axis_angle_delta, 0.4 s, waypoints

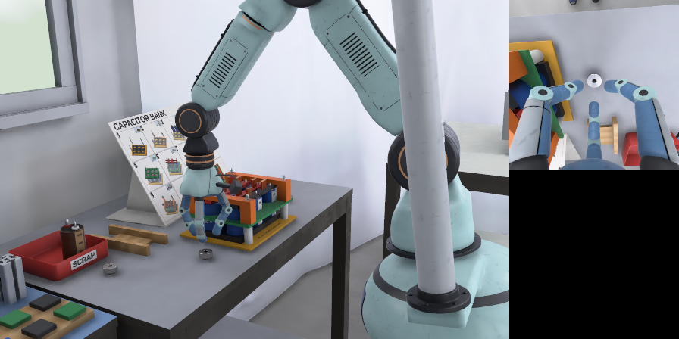R 416 66 62, 0 -1 -100, 56 83 -1, 36, tips 0 -27 146, 23 13 145, -22 13 146. Base. Camera -218 948 493, 48 -84 -26, -87 -49 -2

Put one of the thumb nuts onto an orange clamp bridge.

position: 0.0 0.0 -4.6; rotation: 0.15 -0.26 -0.95 1.7; gripper: 4.2; thumb: 0.0 -0.2 0.1; index: 0.2 0.1 0.1; middle: -0.3 0.1 0.1
base: 0.0 0.0 0.0
